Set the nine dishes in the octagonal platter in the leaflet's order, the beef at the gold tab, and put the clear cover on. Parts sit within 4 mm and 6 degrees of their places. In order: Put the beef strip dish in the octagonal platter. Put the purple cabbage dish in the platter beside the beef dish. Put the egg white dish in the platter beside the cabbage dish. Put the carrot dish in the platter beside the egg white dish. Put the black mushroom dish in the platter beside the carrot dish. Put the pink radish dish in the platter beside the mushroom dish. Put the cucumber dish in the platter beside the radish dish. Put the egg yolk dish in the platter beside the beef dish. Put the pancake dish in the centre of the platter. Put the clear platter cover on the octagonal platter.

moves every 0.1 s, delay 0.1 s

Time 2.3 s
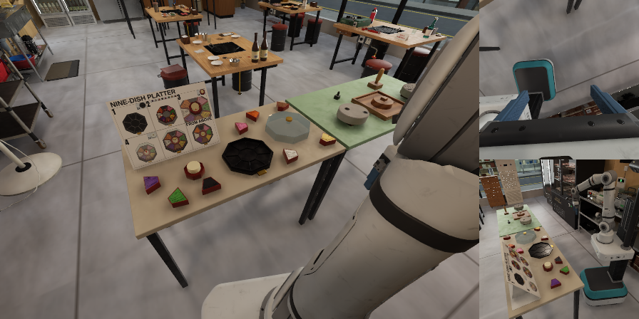C545 R603610338499600501599500514110e544515278

hold
B500500497
B500500488
B500500474
B500500457
R501500499 B500500441
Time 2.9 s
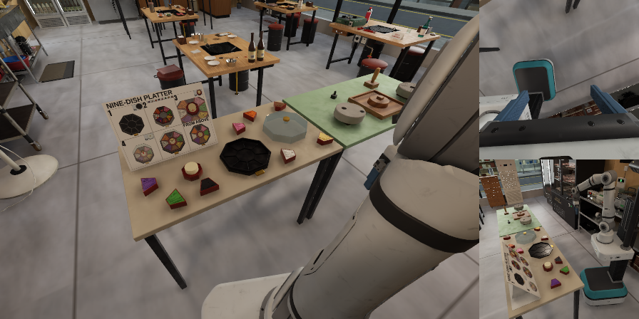C545 R603610338499600501599500514110e544516278

B500500426
B500500413
R500500499 B501500402
R501500500 B501500394
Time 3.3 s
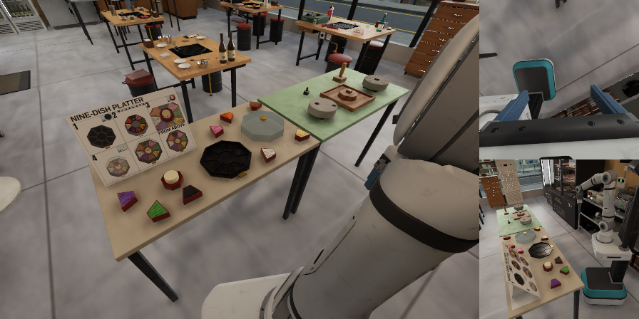C545 R604610338500600501599500514110e544516278

B500501387
R499499498500501500500 B499500384
B501497387
B500499388
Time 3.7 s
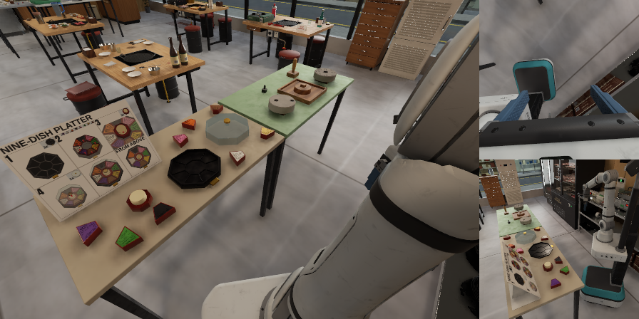C545 R604610338499600501599501513110e544516277

B499500393
B501497405
B501498418
B499501434
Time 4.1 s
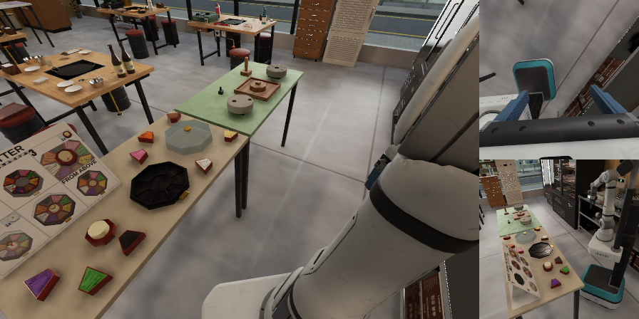C545 R603611338499600500599501513110e543516276

B500498451
R501502503500499500500 B500498468
R500502503 B500499481
B505498489
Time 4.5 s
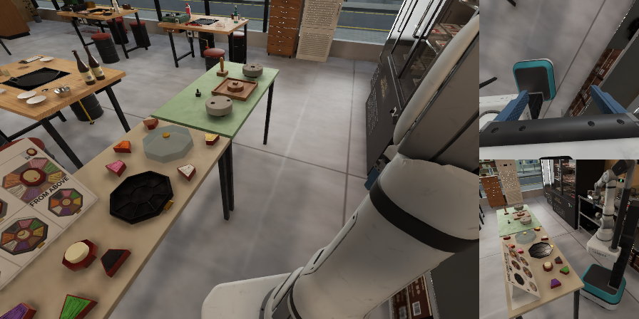C545 R604610338499600501599500514110e544516278

R500500502 B512498493
B519499497
B525499500
B531499502
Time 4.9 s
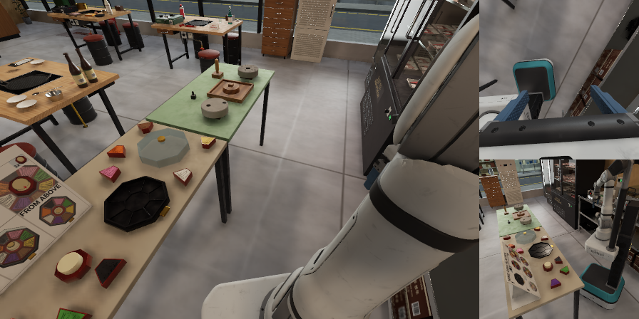C545 R603610339499600501599500514110e544515278

B536500505
B541500506
B546500506
B551501506
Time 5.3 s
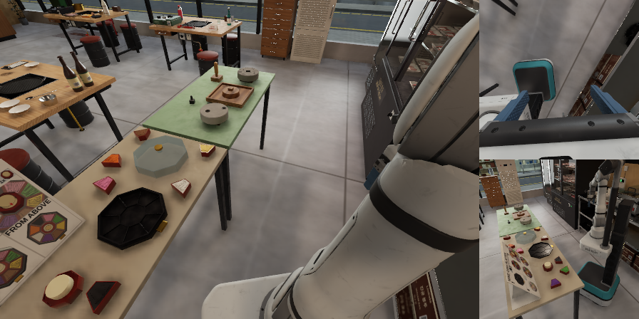C545 R603610339499600501599500514110e544515278

B554501506
B556501505
B558501505
B559502505
